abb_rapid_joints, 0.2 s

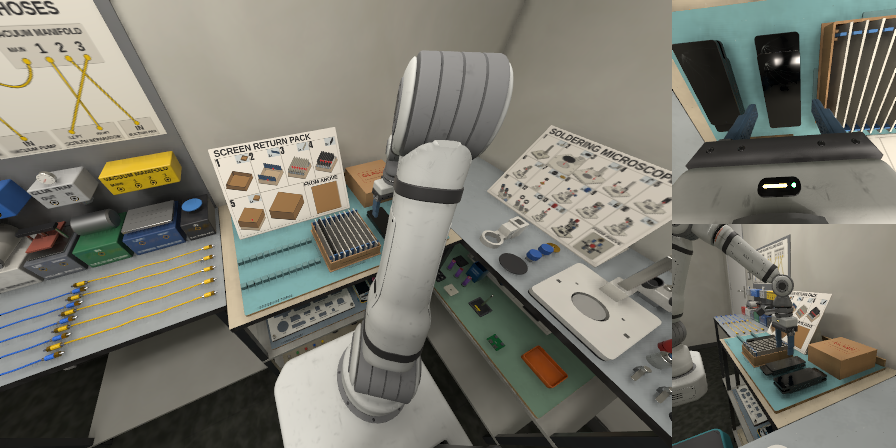R joints 34 16 112 0 51 -34, 444 -256 97, 0 0 -100, 0 100 0, 78. Torso joints 380. Base. Head -23 46. Camera -3 119 612, 64 -27 -72, -39 -92 0
MoveAbsJ [33.8,16.4,112.4,0.3,51.1,-33.9], vmax, fine, tool0;
g_MoveTo 78.3;
Set_torso [380.0];
Set_base [0.0,0.0,0.0];
Set_head [-22.9,46.4];

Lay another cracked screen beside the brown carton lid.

MoveAbsJ [33.9,18.7,113.7,0.0,47.4,-33.8], vmax, fine, tool0;
